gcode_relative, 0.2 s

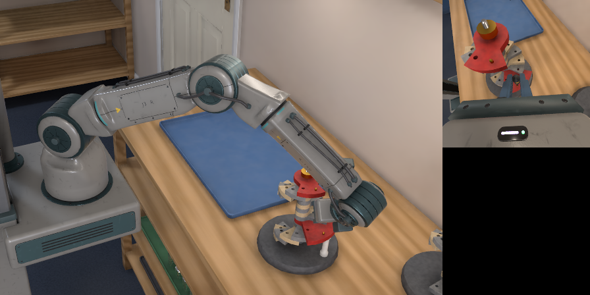R 527 -350 155, 23 67 -71, 95 -33 0, 15. Base. Camera -186 -1152 1024, 40 73 -56, 89 -46 3

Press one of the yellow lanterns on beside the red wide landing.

G91 G1 X-0.7 Y-0.5 Z-3.4 A0.0 B0.0 C0.0 S0.4
